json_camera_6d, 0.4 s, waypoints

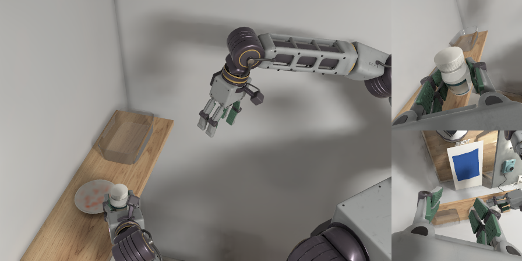R 55 -24 1190, -24 70 68, -67 38 -64, 70. L -201 192 1218, -28 -32 90, 96 -13 25, 50. Camera 1054, 0 -74 -67
{"right": {"position": [0.055, -0.024, 1.190], "rotation": [0.702, 0.607, -0.373, -0.670, 0.384, -0.635], "gripper": 0.070}, "left": {"position": [-0.201, 0.192, 1.218], "rotation": [-0.036, -0.937, -0.348, 0.959, -0.130, 0.251], "gripper": 0.050}}

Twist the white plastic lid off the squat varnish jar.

{"right": {"position": [0.042, -0.018, 1.193], "rotation": [0.504, 0.699, -0.508, -0.819, 0.198, -0.539], "gripper": 0.068}, "left": {"position": [-0.129, 0.142, 1.234], "rotation": [0.147, -0.934, -0.327, 0.988, 0.124, 0.091], "gripper": 0.040}}
